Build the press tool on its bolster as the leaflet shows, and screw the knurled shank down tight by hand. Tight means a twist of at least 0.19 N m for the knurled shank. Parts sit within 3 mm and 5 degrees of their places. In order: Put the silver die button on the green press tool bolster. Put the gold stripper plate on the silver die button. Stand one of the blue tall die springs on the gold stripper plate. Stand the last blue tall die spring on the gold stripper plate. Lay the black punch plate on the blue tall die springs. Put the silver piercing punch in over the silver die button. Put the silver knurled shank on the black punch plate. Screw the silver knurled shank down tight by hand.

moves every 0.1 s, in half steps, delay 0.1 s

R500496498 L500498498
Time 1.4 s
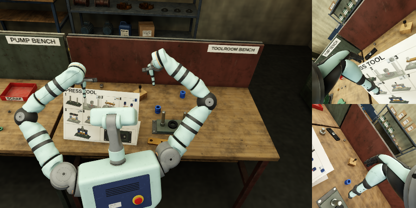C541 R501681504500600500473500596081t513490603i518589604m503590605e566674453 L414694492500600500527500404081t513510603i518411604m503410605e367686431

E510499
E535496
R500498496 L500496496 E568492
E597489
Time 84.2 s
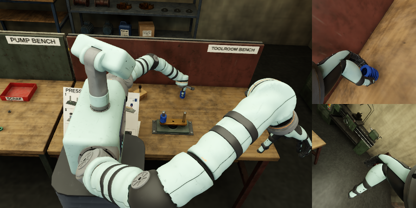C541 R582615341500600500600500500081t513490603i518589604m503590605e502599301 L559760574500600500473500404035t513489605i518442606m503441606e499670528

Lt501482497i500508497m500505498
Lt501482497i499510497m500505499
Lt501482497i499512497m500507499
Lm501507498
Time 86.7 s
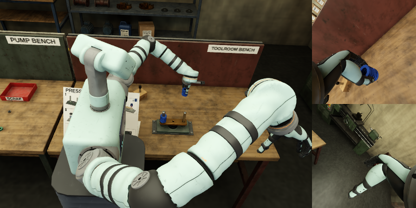C541 R582615341500600500600500500081t513490603i518589604m503590605e502599301 L555726538501600500512500401031t513487605i518443606m504442605e494645531

L492480427498480501500
L493482429498482501500t502482496i500511497
L495486428498482501500
L495490428500482500500
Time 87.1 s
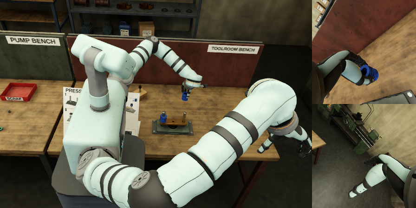C541 R582615341500600500600500500081t513490603i518589604m503590605e502599301 L554722523500600500526500404031t513487605i518443606m504442605e500645528

L496496429501486502500
L496498429499488503500
L496500438498490501500
L497502452500492500500
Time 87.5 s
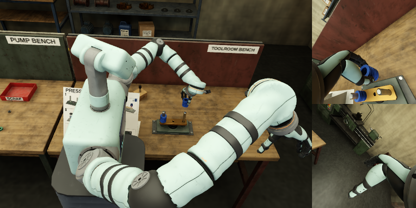C541 R582615341500600500600500500081t513490603i518589604m503590605e502599301 L553721508500600501537501407031t513487604i519443606m504442605e507646524

L496502463
L497500474498498501500
L498498488
L498498496
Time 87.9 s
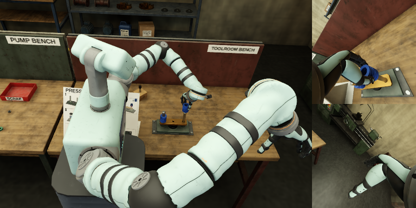C541 R582615341500600500600500500081t513490603i518589604m503590605e502599301 L552723499500600500541501409031t513487604i519443606m504442605e512648521

hold
hold
L497500499
L500504500
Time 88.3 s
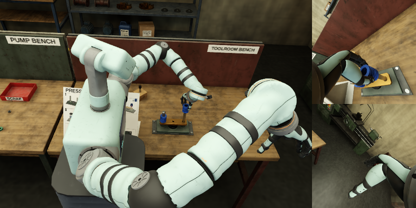C541 R582615341500600500600500500081t513490603i518589604m503590605e502599301 L552723499499600500541500409031t513487604i519443606m504442605e512648521

L500508500
L497512499
L496516500
L496518502
